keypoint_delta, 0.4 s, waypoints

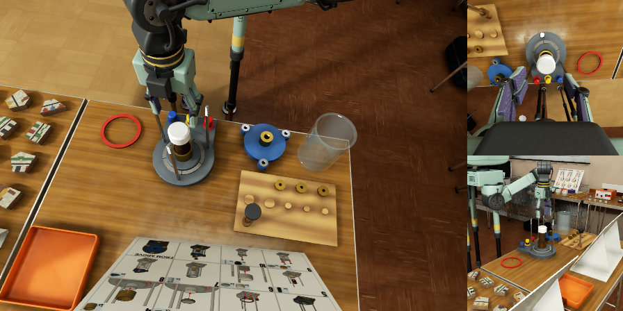R -81 456 310, 1 100 -1, -98 1 21, 68. Base. Camera 1457, 7 90 42, 100 -8 0

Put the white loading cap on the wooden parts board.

R499554499493501501502500501 B500500500
